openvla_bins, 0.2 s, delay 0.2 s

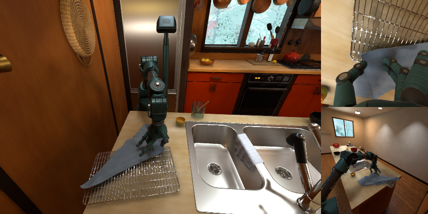R -17 206 769, -3 86 51, -91 18 -36, 37, tips 0 -28 145, 35 101 130, 12 27 147, -12 27 147, -35 97 134. Camera 1552, 0 -85 -52

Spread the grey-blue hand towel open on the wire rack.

128 129 129 128 126 126 73 128 128 128 128 128 128 128 128 128 128 128 128 128 128 128
